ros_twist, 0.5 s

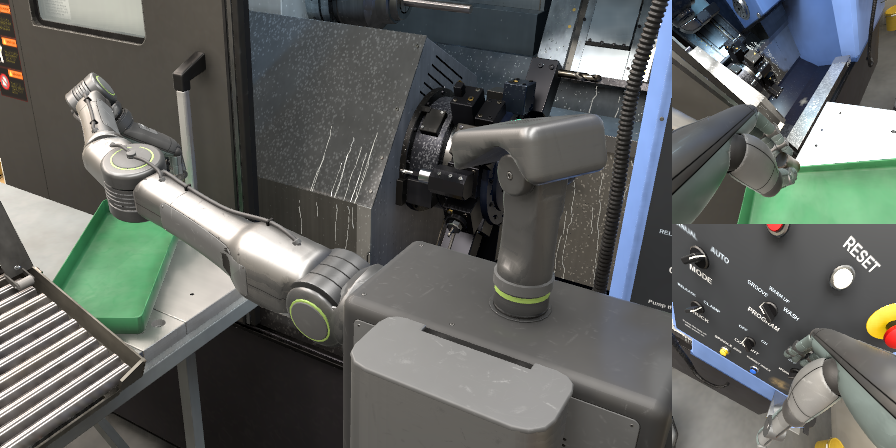R 337 -365 1290, 0 0 -100, 100 0 0, 114, tips 18 -13 147, 25 124 148, 5 125 149, -15 125 145, -33 123 122. L 359 888 1082, -2 -3 -100, -83 55 -1, 16, tips 18 -34 148, 25 -69 149, 4 -68 149, -15 -64 145, -33 -65 130. Camera -669 -224 1754, 75 49 -45, 55 -84 0

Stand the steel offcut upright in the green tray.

right_twist: {linear: {x: 0.000, y: 0.000, z: 0.000}, angular: {x: 0.00, y: 0.00, z: 0.00}}
right_gripper: {position: 0.114}
right_thumb: {thumb_x: 0.000, thumb_y: 0.000, thumb_z: 0.000}
right_index: {index_x: 0.000, index_y: 0.000, index_z: 0.000}
right_middle: {middle_x: 0.000, middle_y: 0.000, middle_z: 0.000}
right_ring: {ring_x: 0.000, ring_y: 0.000, ring_z: 0.000}
right_little: {little_x: 0.000, little_y: 0.000, little_z: 0.000}
left_twist: {linear: {x: 0.015, y: 0.058, z: -0.060}, angular: {x: 0.01, y: -0.04, z: 0.45}}
left_gripper: {position: 0.002}
left_thumb: {thumb_x: 0.000, thumb_y: 0.000, thumb_z: 0.000}
left_index: {index_x: 0.000, index_y: 0.000, index_z: 0.000}
left_middle: {middle_x: 0.000, middle_y: 0.000, middle_z: 0.000}
left_ring: {ring_x: 0.000, ring_y: 0.000, ring_z: 0.000}
left_little: {little_x: 0.000, little_y: 0.000, little_z: 0.000}
